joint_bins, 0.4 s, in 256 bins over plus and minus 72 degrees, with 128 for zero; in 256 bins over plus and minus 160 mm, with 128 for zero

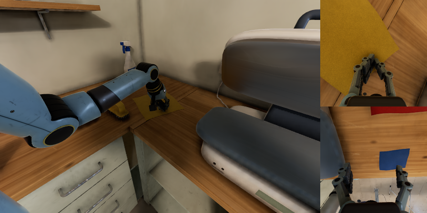R joints 27 25 88 25 -115 -1, 486 -406 108, 0 0 -100, 0 -100 0, 104. L joints 14 26 84 28 -72 28, 544 414 18, 44 -2 -90, 45 -86 24, 0. Torso joints 553. Camera 135 61 390, 60 57 -56, 69 -72 0

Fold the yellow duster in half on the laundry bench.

128 128 128 128 128 128 255 126 128 131 129 127 125 0 128
